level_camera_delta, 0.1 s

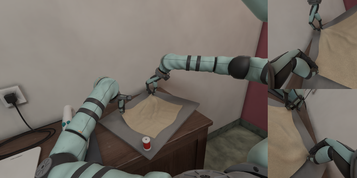R 49 392 706, 0 100 0, -92 0 38, 0, tips 13 36 104, 18 49 105, 4 44 106. L -109 385 558, 0 100 0, -10 0 -100, 0, tips 12 -30 103, 17 -37 104, 3 -39 104. Camera 1240, -6 44 89, 99 14 0

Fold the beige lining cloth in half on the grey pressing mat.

R506484495500500500500t500507498i500498499m500497499 L504490497500500500500t501496498i500503498m500501500
